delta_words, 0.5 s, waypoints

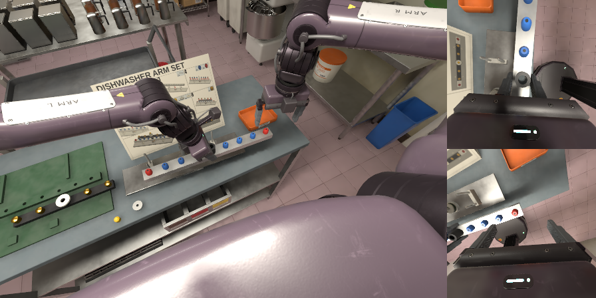R 163 456 392, 0 100 -1, 99 0 14, 110. L -43 535 323, 34 93 14, 39 0 -92, 36. Base. Camera 1478, 0 85 53, 100 0 0

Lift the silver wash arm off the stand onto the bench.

R left 1 L right 25 down 115 near 10 tipaway 0 close 36 B500500500
